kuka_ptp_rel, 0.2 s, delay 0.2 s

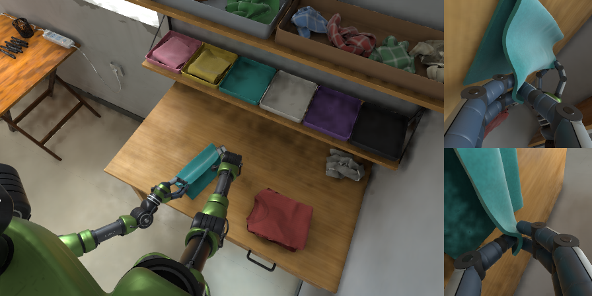R joints -12 30 45 5 -55 -46, 726 0 822, 57 63 -53, 20 52 83, 0, tips 0 -8 146, 12 7 148, -12 7 147. L joints -28 -18 85 -138 -36 -8, 491 62 828, 78 -37 -50, 61 33 72, 0, tips 0 7 146, 12 -4 148, -12 -4 146. Torso joints 687. Base. Camera 120 -305 2017, 45 22 -86, 46 -89 1

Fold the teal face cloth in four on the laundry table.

R: PTP_REL {A1 0.82, A2 0.88, A3 -2.29, A4 1.20, A5 -0.24, A6 -0.58}
L: PTP_REL {A1 -2.26, A2 0.67, A3 -0.36, A4 3.18, A5 0.58, A6 -8.16}
